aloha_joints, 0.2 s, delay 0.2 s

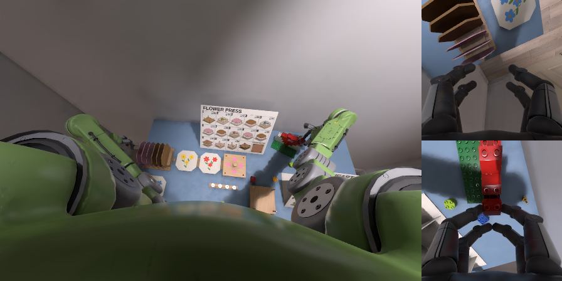R joints 39 34 3 53 144 110 131, 495 -532 892, 0 0 -100, 90 -43 0, 26, tips 18 -20 147, 18 22 147, -18 8 142, -18 -7 142. L joints 53 -28 64 75 58 -146 -21, 291 473 992, -1 0 -100, -89 45 0, 58, tips 19 37 146, 18 -37 147, -18 -37 147, -18 37 146. Torso joints 842. Base. Camera 93 5 1666, 41 4 -91, 11 -99 0
[0.921, -0.489, 1.123, 1.310, 1.014, -2.540, -0.371, 0.46, 0.019, 0.037, 0.146, 0.018, -0.037, 0.147, -0.018, -0.037, 0.147, -0.018, 0.037, 0.146, 0.679, 0.598, 0.056, 0.925, 2.522, 1.919, 2.287, 0.21, 0.018, -0.020, 0.147, 0.018, 0.022, 0.147, -0.018, 0.008, 0.142, -0.018, -0.007, 0.142, 0.842, 0.000, 0.000, 0.000]

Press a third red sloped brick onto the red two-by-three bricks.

[0.921, -0.490, 1.124, 1.310, 1.014, -2.540, -0.371, 0.46, 0.019, 0.037, 0.146, 0.018, -0.037, 0.147, -0.018, -0.037, 0.147, -0.018, 0.037, 0.146, 0.663, 0.597, 0.047, 0.919, 2.533, 1.898, 2.313, 0.08, 0.018, 0.008, 0.134, 0.018, -0.017, 0.125, -0.018, -0.014, 0.130, -0.018, 0.015, 0.130, 0.842, 0.000, 0.000, 0.000]
